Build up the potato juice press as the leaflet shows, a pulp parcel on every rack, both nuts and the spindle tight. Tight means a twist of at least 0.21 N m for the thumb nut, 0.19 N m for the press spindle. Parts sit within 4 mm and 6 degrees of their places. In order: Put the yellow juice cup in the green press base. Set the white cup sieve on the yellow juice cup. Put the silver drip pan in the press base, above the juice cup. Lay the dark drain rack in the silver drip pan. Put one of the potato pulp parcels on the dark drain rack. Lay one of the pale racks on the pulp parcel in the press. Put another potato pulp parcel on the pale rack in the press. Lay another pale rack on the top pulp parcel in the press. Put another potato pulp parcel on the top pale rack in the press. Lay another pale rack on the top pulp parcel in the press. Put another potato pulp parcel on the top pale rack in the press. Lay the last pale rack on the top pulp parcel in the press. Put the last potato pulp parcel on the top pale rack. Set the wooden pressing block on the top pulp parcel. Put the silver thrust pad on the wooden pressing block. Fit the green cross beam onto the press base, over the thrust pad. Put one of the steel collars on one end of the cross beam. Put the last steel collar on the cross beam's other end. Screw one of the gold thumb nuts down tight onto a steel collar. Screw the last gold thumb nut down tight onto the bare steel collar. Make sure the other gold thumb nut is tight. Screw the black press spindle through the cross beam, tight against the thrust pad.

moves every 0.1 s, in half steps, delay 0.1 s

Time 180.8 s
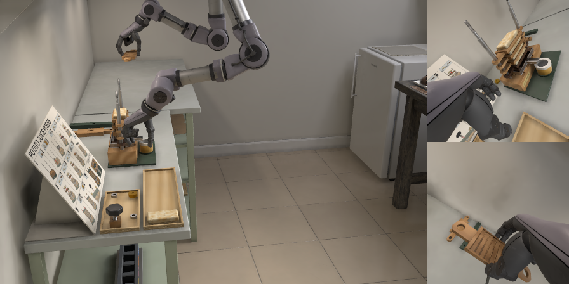C522 R408608788500600500400500500052t515513624i523580625m505580625r488543556l472540551e505592778 L436656641500600500591500458059t515490624i524416625m505416626r489460566l473463559e533580636

B499505501
B499515503
B498527506
B498538508
B497548510
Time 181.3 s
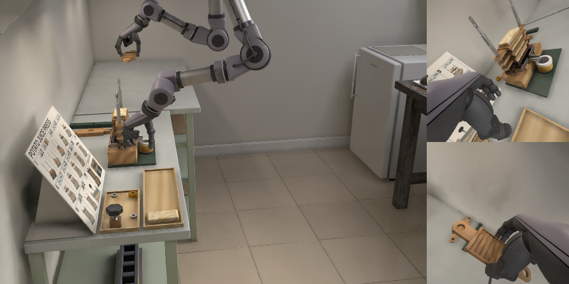C522 R408608782500600500400500499052t515513624i523580625m505580625r488543556l472540551e505592773 L437656635500600500591500459059t515490624i524416625m505416626r489460566l473463559e534580631

B496556511
B495562513
B495566514
B495569515
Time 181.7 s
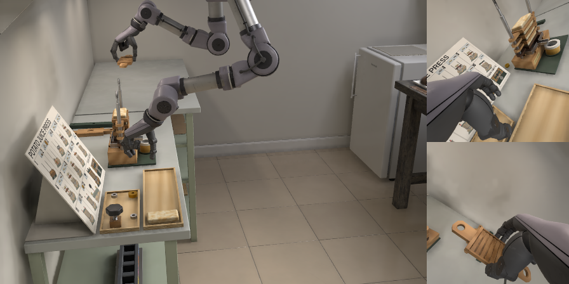C522 R408608756501600500400501496052t515513624i523580625m505580625r488543556l472540551e505592750 L442656611500600500593500462059t515490624i524416625m505416626r489460566l473463559e539580610

B495569515
B495568514
B496565513
B496559512
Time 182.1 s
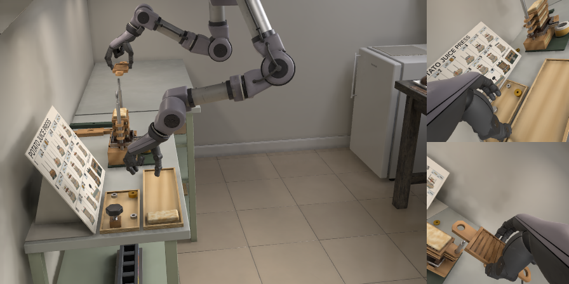C522 R409608723501600500400501491052t515513624i523580625m505580625r488543556l472540551e506592721 L449656579500600500594500466059t515490624i524416625m505416626r489460566l473463559e546580582

B496553512
B497545510
B498537508
B498526505
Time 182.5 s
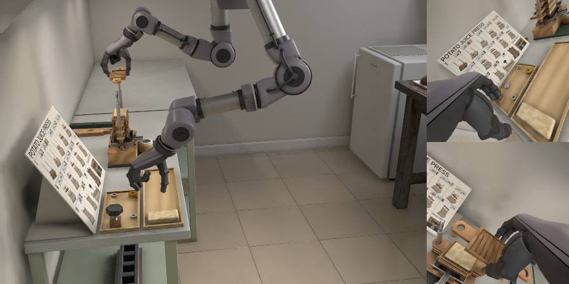C522 R411608697501600500401501488052t515513624i523580625m505580625r488543556l472540551e508592698 L456656554500600500595500469059t515490624i524416625m505416626r489460566l473463559e552580561

B499514503
hold
hold
hold
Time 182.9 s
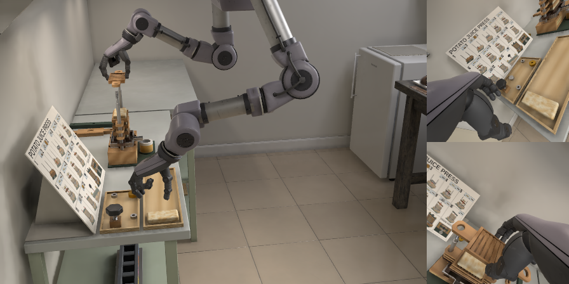C522 R412608688500600500401501487052t515513624i523580625m505580625r488543556l472540551e509592691 L458655546500600500595500470059t515490624i524416625m505416626r489460566l473463559e555580554

R500500500
hold
hold
hold
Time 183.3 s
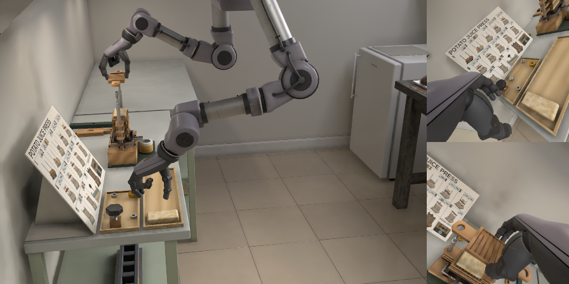C522 R411608688500600500401500487052t515513624i523580625m505580625r488543556l472540551e509592691 L458656546500600500595500470059t515490624i524416625m505416626r489460566l473463559e554580554

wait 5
R500520500
R500542497498500501500
R502554499
R502552499
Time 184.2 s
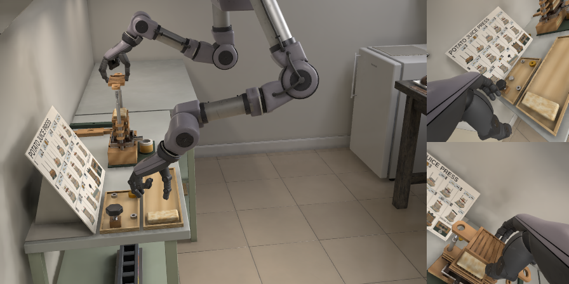C522 R411612688500600500401500487052t515513624i523580625m505580625r488543556l472540551e510592691 L458656546500600500595500470059t515490624i524416625m505416626r489460566l473463559e554580554

R500548500
R500544500
R500532500
R500520500
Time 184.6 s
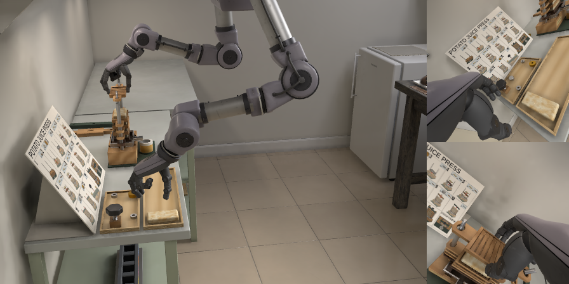C522 R411623688500600499401500487052t515513624i523580625m505580625r488543556l472540551e514591691 L458656546500600500595500470059t515490624i524416625m505416626r489460566l473463559e554580554

R500508500
R500504500
R500500500
hold
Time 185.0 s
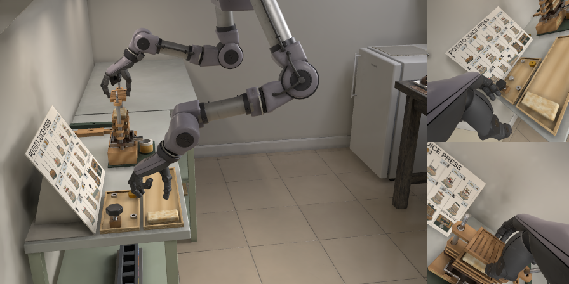C522 R411626688500600499401500487052t515513624i523580625m505580625r488543556l472540551e514591691 L458656546500600500595500470059t515490624i524416625m505416626r489460566l473463559e554580554

hold
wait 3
R500500503
hold
hold
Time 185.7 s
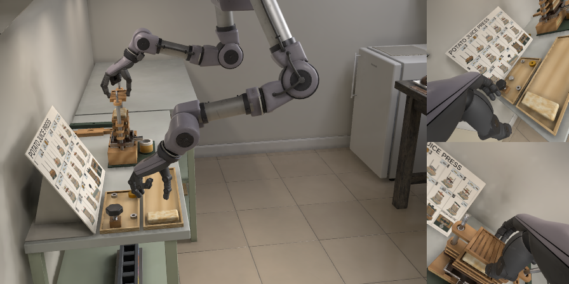C522 R411626688500600499401500487052t515513624i523580625m505580625r488543556l472540551e515591691 L458656546500600500595500470059t515490624i524416625m505416626r489460566l473463559e554580554

hold
R502512499
R500526497
R500540497
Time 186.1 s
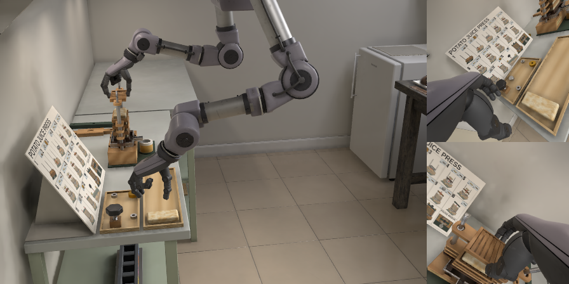C522 R411626688500600499401500487052t515513624i523580625m505580625r488543556l472540551e515591692 L458656546500600500595500470059t515490624i524416625m505416626r489460566l473463559e554580554

R500546500
R501544502
R500536500
R500528500
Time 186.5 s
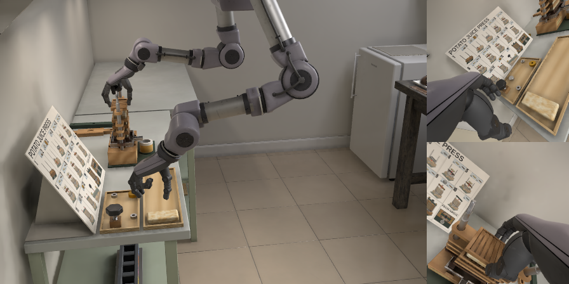C522 R411635688500600499401500487052t515513624i523580625m505580625r488543556l472540551e516591691 L458656546500600500595500470059t515490624i524416625m505416626r489460566l473463559e554580554

R500520500
hold
R500502500
hold
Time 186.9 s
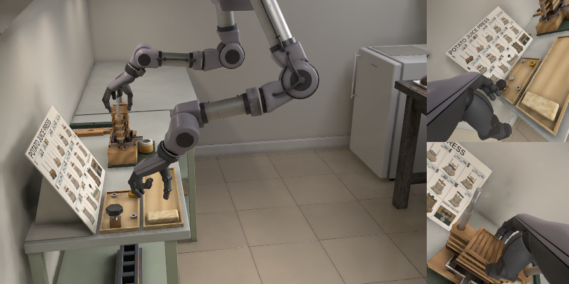C522 R411640688500600499401500487052t515513624i523580625m505580625r488543556l472540551e516591691 L458656546500600500595500470059t515490624i524416625m505416626r489460566l473463559e554580554

hold
R500500500499498498500t501516498i500492499m500492499
Rt500499500i500499500m500499500
R500500500500500500500i500501500m500501500
hold
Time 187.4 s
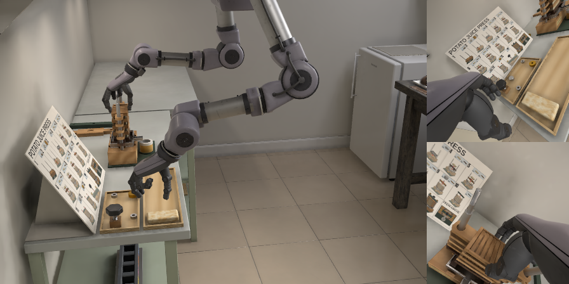C522 R411639688501600499401500486054t515512625i524581625m505580625r488543556l472540551e515591691 L458656546500600500595500470059t515490624i524416625m505416626r489460566l473463559e554580554

R502502499t500501500i500501500m500501500
Rt501500500i500501500m500501500
Rt500496500i500505500m500505500
Rt500492500i501507500m500508500r500498504l500498504
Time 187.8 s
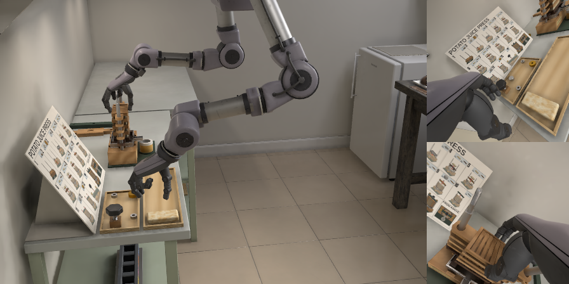C522 R411640688500600499401500487058t515510624i524583625m505583625r488543556l472540551e516591691 L458656546500600500595500470059t515490624i524416625m505416626r489460566l473463559e554580554

Rt500495500m500505500r500499505l500499504
Rt500499500i500501500m500501500r500499505l500499504
Rr500499505l500499504
Rr500499504l500499504
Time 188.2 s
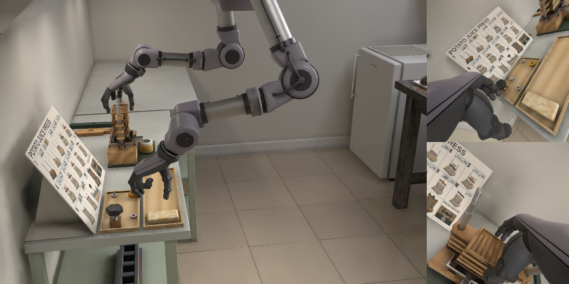C522 R411640688500600499401500487069t515505625i524588625m505588625r488542561l473539555e516591691 L458656546500600500595500470059t515490624i524416625m505416626r489460566l473463559e554580554

Rt500501500r500499504l500499503
hold
hold
R511470502500496500500t500499500i500501500 L501502504500508500500
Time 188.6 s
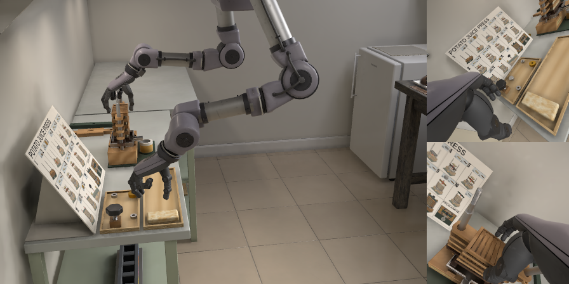C522 R411640688500600499401500487067t515506625i524588625m505588625r489540566l473538559e516591691 L458656546500600500595500470059t515490624i524416625m505416626r489460566l473463559e554580554

R528444504500490500500 L503506510500518500500
R560446510500478500500 L502510516500526500500
R587466512500468500500 L503512520500532500500
R598502511500462500500 L504514522500536500500
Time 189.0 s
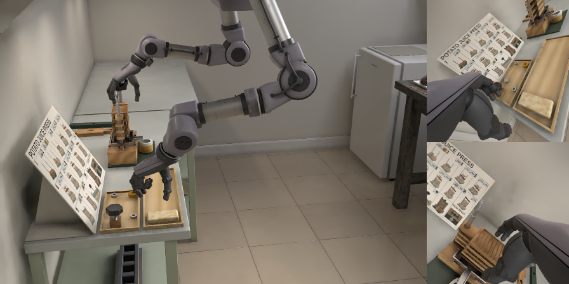C522 R420630689500600499403500476068t515505625i524589625m505588625r489540566l473538559e521589695 L458657549500600500590500457059t515490624i524416625m505416626r489460566l473463559e553581553

R593536508499462498500 L506514521500536500500
R575570504499462498500 L503512520500536500500
R557590502499462498500 L503512520500536500500
R531586502500468500500 L503512520502536499500
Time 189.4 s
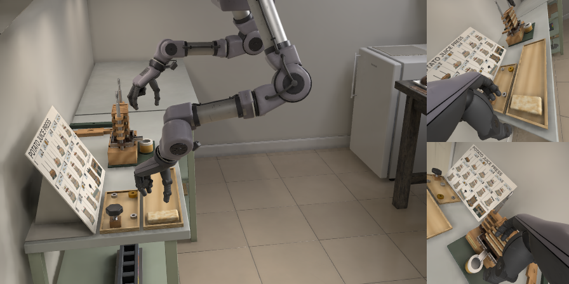C522 R438640691501600500413500450068t515505625i524589625m505588625r489540566l473538559e536582709 L459660553499600499576500435059t515490624i524416625m505416626r489460566l473463559e550582553

R514564502500478500500 L503512520502536499500
R504536502498488501500 L501514522500536500500
R501512502 L503514520500536500500
L504514522502536499500
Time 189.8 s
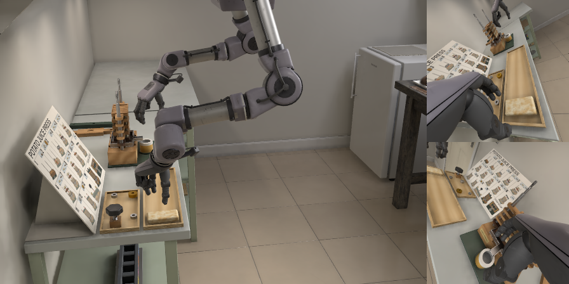C522 R440651691500600500421500439068t515505625i524589625m505588625r489540566l473538559e536581711 L460663558499600500556500417059t515490624i524416625m505416626r489460566l473463559e544584554

R499500498 L504512519502534499500
L504512522500534500500
L504512522499534498500
L502512519499532498500
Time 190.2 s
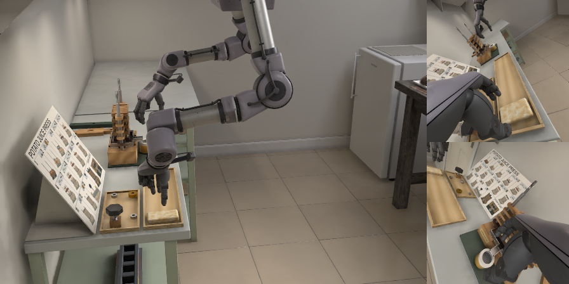C522 R440651691500600500421500439068t515505625i524589625m505588625r489540566l473538559e536581712 L461666562499600500534500406059t515490624i524416625m505416626r489460566l473463559e538587557

R500500500 L501510514500526500500
L503506510500518500500
L503504508500512500500
hold
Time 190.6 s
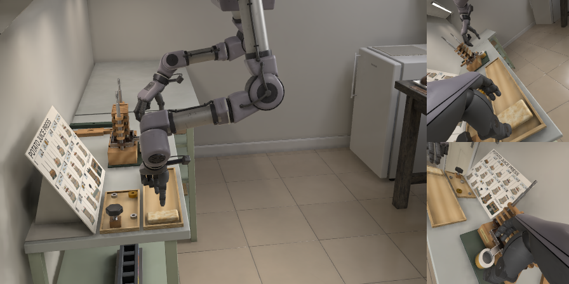C522 R441651691500600499421500439068t515505625i524589625m505588625r489540566l473538559e536581712 L461667565500600500517500401059t515490624i524416625m505416626r489460566l473463559e533589561

hold
L500500500500500497500
hold
L500500500500500500500
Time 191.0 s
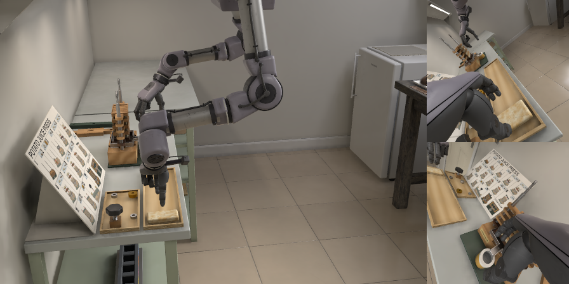C522 R441651691500600499421500439068t515505625i524589625m505588625r489540566l473538559e536581712 L461667565500600500516500401059t515490624i524416625m505416626r489460566l473463559e533589561

L500506500t500498500i500502500m500502500
L501526502500498500500t500496500m500502499
L500548503t500499500i500501500
L500558503500498500500
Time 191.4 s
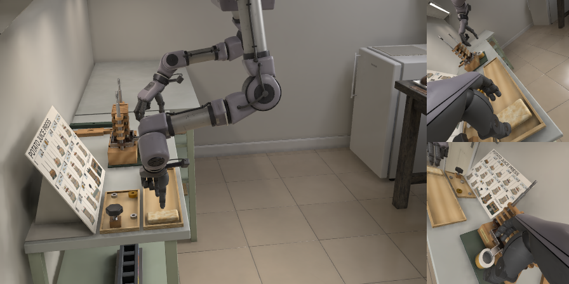C522 R440651691500600499421500439068t515505625i524589625m505588625r489540566l473538559e536581712 L461671565500600500516500401055t515488624i524418625m505418625r489460566l473463559e532590562

L498554501
L500542500
L502530499t500499500i500502500m500501501
L502516499t500495500i500505500m500505501
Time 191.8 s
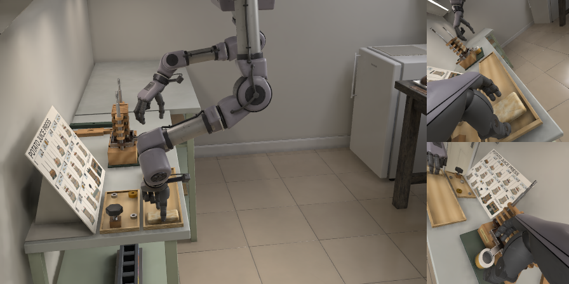C522 R440651691500600500421500439068t515505625i524589625m505588625r489540566l473538559e536581712 L461681566500600500517500401056t515489624i524418625m505418625r489460566l473463559e526591563

L500508497t500492500i499508500m500508500
Lt500489500i499510500
Lt500501500i500505500m500502500
Lt500496499i500502499m500503499
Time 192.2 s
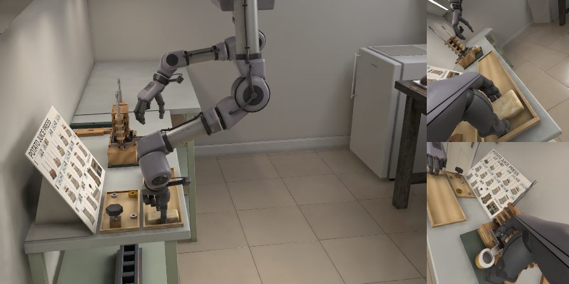C522 R441651691500600499421500439068t515505625i524589625m505588625r489540566l473538559e536581712 L461683565500600500517500401045t515484625i523424626m505424626r489460566l473463559e524591563

Lt501487498i500505499m500507498r500500498l500499498
L500494500t502478496i499508498m500509497r500500497l500500497
L500466500t502478495i499510498m500510497r500500497
L500438500t502478495i499512498m500511497r500500497l500500498
L502430499r500500497l500500498
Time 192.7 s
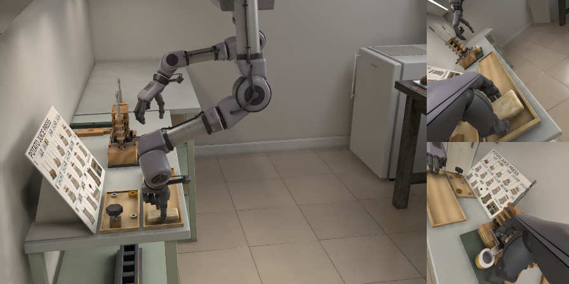C522 R440651691500600499421500439068t515505625i524589625m505588625r489540566l473538559e536581712 L461680565500600500517500401043t515483624i523425625m505425625r489460563l473463557e526591563

L500442500r500500497l500500498
L500466500r500500497l500500498
hold
Lr500499498l500499498
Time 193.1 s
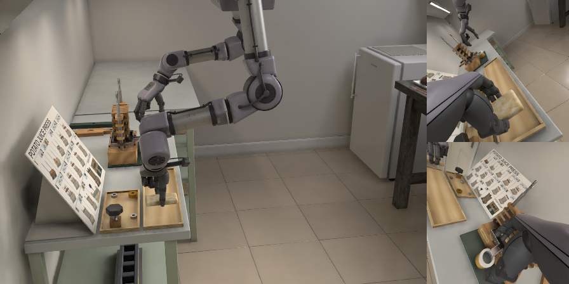C522 R441651691500600499421500439068t515505625i524589625m505588625r489540566l473538559e536581712 L461669565500600500517500401042t515482624i523425625m505425625r489460559l473462554e533589561

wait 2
Lr500499499l500499499
hold
L498500501
Lr500499499l500499499
hold
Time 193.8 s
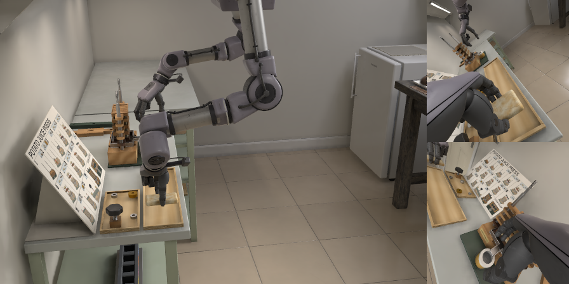C522 R441651691500600499421500439068t515505625i524589625m505588625r489540566l473538559e536581712 L461669565500600500517500401042t515482624i523425625m505425625r488458557l472461552e532589561

hold
B500498500
B499493500
B499485500
B498478500
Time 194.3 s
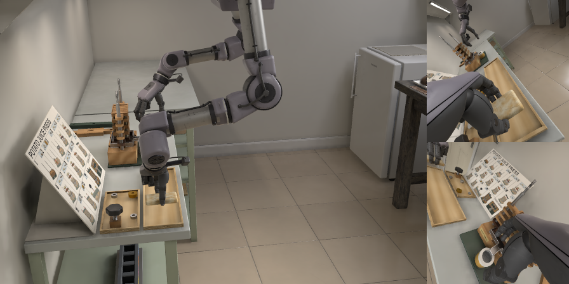C522 R440651692500600499421500439068t515505625i524589625m505588625r489540566l473538559e536581713 L461669567500600500517500401042t515482624i523425625m505425625r488457556l472460551e532589563

B498470500
B497463500
B496457499
B496451499
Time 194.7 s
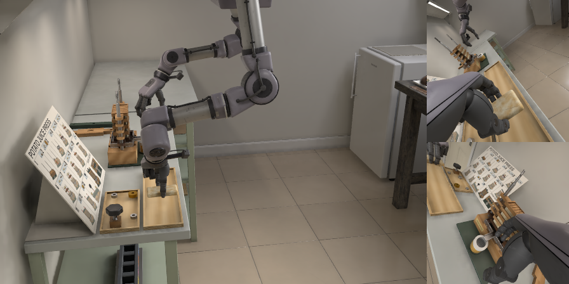C522 R440651706500600499421500439068t515505625i524589625m505588625r489540566l473538559e535581724 L460669580500600500517500401042t515482624i523425625m505425625r488457556l472460551e532589574

B496446500
B495439500
B494436500
B494431499
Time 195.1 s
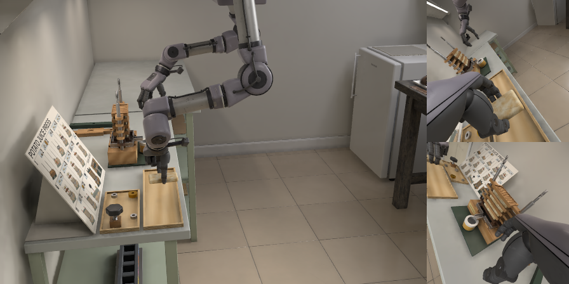C522 R439651729500600499421500439068t515505625i524589625m505588625r489540566l473538559e534581746 L459669604500600500517500401042t515482624i523425625m505425625r488457556l472460551e530589597

B494429499
B494428499
B494426500
L500500503 B494426500
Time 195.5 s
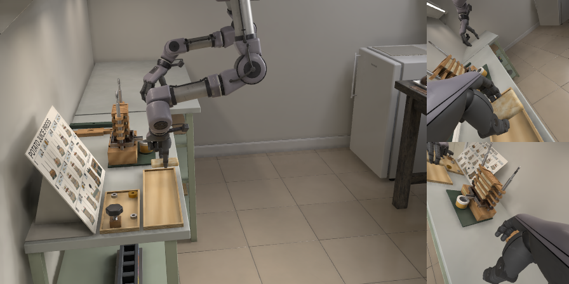C522 R437651760500600499421500439068t515505625i524589625m505588625r489540566l473538559e533581776 L458669634500600500517500401042t515482624i523425625m505425625r488457556l472460551e529589626

B494426500
B494427499
B494429499
B494433499
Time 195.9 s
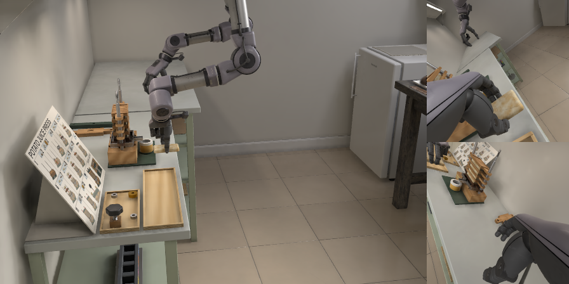C522 R436651791500600500421500439068t515505625i524589625m505588625r489540566l473538559e532581807 L456669666500600500516500401042t515482624i523425625m505425625r488457556l472460551e527589657

B495436500
B495440500
B496445500
B496451500
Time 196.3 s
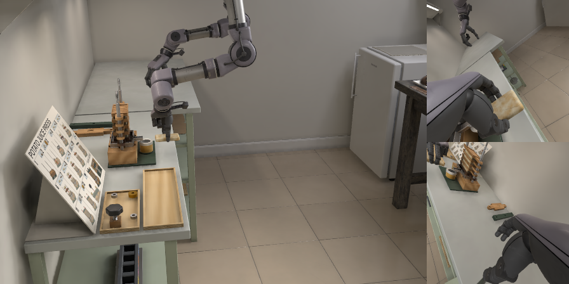C522 R435651817500600499421500439068t515505625i524589625m505588625r489540566l473538559e530581834 L455669692500600500516500401042t515482624i523425625m505425625r488457556l472460551e526589684

B496457500
B497464499
B498472499
B498479500
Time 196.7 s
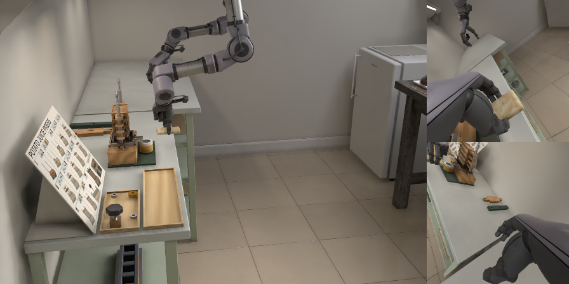C522 R434651835500600500420500439068t515505625i524589625m505588625r489540566l473538559e530581853 L454669709500600500516500401042t515482624i523425625m505425625r488457556l472460551e525589703

B499486500
B500494500
hold
hold
